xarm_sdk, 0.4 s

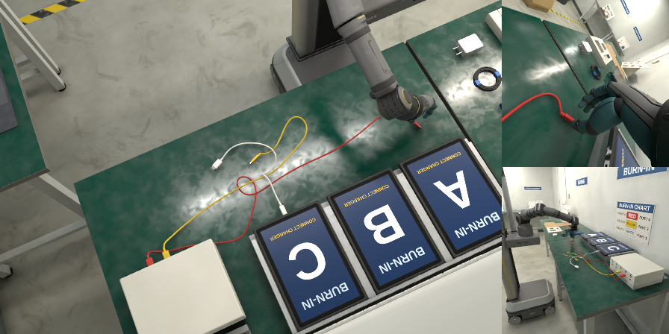R 498 -77 825, 15 6 -99, -15 99 3, 23, tips 13 22 104, 20 57 105, 5 58 105. Base. Camera 877 -634 2081, -33 7 -94, 40 91 -7
arm.set_servo_cartesian([497.9, -77.5, 825.4, 178.1, 8.8, -171.5])
arm.set_gripper_position(239)
arm.move_thumb(12.6, 21.9, 104.2)
arm.move_index(20.0, 56.7, 105.0)
arm.move_middle(5.2, 57.6, 104.9)
base.move(0.0, 0.0, 0.0)

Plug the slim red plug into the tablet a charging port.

arm.set_servo_cartesian([515.1, -83.2, 821.5, 179.9, 5.1, -155.7])
arm.move_thumb(12.6, 22.3, 104.3)
arm.move_index(19.2, 56.8, 105.0)
arm.move_middle(5.2, 56.9, 104.7)
